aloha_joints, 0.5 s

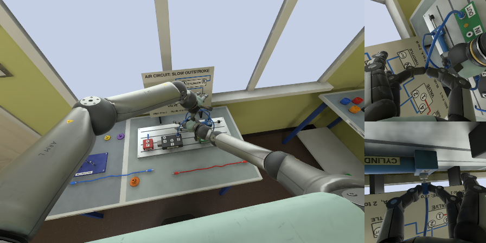R joints 31 27 -61 66 4 -17 -37, 715 -149 87, 80 26 -54, -29 96 3, 6, tips 0 -13 144, 23 79 145, 0 11 147, -23 78 145. L joints 78 -7 -101 56 -39 -20 107, 679 -204 243, 49 -38 -79, -62 49 -62, 0, tips 0 11 129, 23 -82 143, 0 -7 131, -23 -82 143. Torso joints 927. Base. Camera 131 -16 847, 61 -11 -79, -18 -98 0
[1.355, -0.126, -1.754, 0.973, -0.688, -0.345, 1.870, 0.00, 0.000, 0.011, 0.129, 0.023, -0.082, 0.143, 0.000, -0.007, 0.131, -0.023, -0.082, 0.143, 0.534, 0.479, -1.068, 1.159, 0.070, -0.300, -0.638, 0.05, 0.000, -0.013, 0.144, 0.023, 0.079, 0.145, 0.000, 0.011, 0.147, -0.023, 0.078, 0.145, 0.927, 0.000, 0.000, 0.000]

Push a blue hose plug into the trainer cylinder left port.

[1.352, -0.126, -1.756, 0.968, -0.684, -0.341, 1.865, 0.00, 0.000, 0.008, 0.127, 0.023, -0.082, 0.143, 0.000, 0.000, 0.127, -0.023, -0.082, 0.143, 0.536, 0.470, -1.070, 1.138, 0.071, -0.289, -0.639, 0.00, 0.000, 0.013, 0.128, 0.023, 0.078, 0.145, 0.000, -0.031, 0.117, -0.023, 0.078, 0.145, 0.927, 0.000, 0.000, 0.000]
